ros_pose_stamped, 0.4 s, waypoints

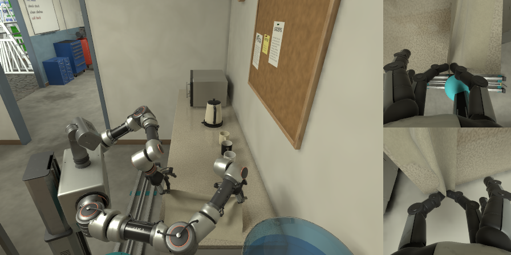R 723 -329 1063, 47 -5 -88, 46 87 20, 0, tips 0 -12 144, 23 77 145, 0 4 146, -23 77 145. L 410 -140 1064, 47 -5 -88, -46 -86 -20, 0, tips 0 14 144, 23 -77 145, 0 -3 142, -23 -77 145. Base. Camera 200 -967 1877, 33 81 -48, 92 -38 0
right_pose: {position: {x: 0.7232, y: -0.3290, z: 1.0635}, orientation: {x: 0.256, y: 0.936, z: 0.040, w: 0.238}}
right_gripper: {position: 0.0000}
right_thumb: {thumb_x: 0.0000, thumb_y: -0.0117, thumb_z: 0.1440}
right_index: {index_x: 0.0230, index_y: 0.0773, index_z: 0.1448}
right_middle: {middle_x: 0.0000, middle_y: 0.0044, middle_z: 0.1458}
right_ring: {ring_x: -0.0230, ring_y: 0.0773, ring_z: 0.1449}
left_pose: {position: {x: 0.4104, y: -0.1395, z: 1.0644}, orientation: {x: -0.935, y: 0.258, z: -0.238, w: 0.039}}
left_gripper: {position: 0.0000}
left_thumb: {thumb_x: 0.0000, thumb_y: 0.0142, thumb_z: 0.1440}
left_index: {index_x: 0.0230, index_y: -0.0774, index_z: 0.1453}
left_middle: {middle_x: 0.0000, middle_y: -0.0031, middle_z: 0.1421}
left_ring: {ring_x: -0.0230, ring_y: -0.0774, ring_z: 0.1449}
base: {forward: 0.0000, left: 0.0000, turn_left: 0.000}

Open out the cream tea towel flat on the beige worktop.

right_pose: {position: {x: 0.7510, y: -0.2840, z: 1.0188}, orientation: {x: 0.254, y: 0.928, z: 0.120, w: 0.245}}
right_thumb: {thumb_x: 0.0000, thumb_y: 0.0134, thumb_z: 0.1299}
right_index: {index_x: 0.0230, index_y: 0.0773, index_z: 0.1447}
right_middle: {middle_x: 0.0000, middle_y: -0.0321, middle_z: 0.1187}
right_ring: {ring_x: -0.0230, ring_y: 0.0780, ring_z: 0.1449}
left_pose: {position: {x: 0.4382, y: -0.0945, z: 1.0192}, orientation: {x: -0.927, y: 0.255, z: -0.246, w: 0.121}}
left_thumb: {thumb_x: 0.0000, thumb_y: -0.0020, thumb_z: 0.1373}
left_index: {index_x: 0.0230, index_y: -0.0771, index_z: 0.1453}
left_middle: {middle_x: 0.0000, middle_y: 0.0128, middle_z: 0.1344}
left_ring: {ring_x: -0.0230, ring_y: -0.0765, ring_z: 0.1461}
base: {forward: 0.0003, left: 0.0006, turn_left: 0.000}
